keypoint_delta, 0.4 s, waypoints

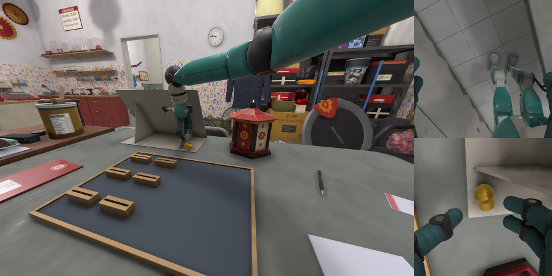R -93 191 575, 7 97 21, 20 -22 96, 43, tips 0 -31 145, 12 30 147, -12 29 147. L -396 -60 -38, 0 100 0, 70 0 72, 126, tips 0 75 145, 12 -74 147, -12 -74 147. Base. Head -46 20. Camera 272, 0 34 94, 100 0 0

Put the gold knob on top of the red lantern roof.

R511556512489500498486498508t500500500i500500500m500500500 L500500501 B500500500
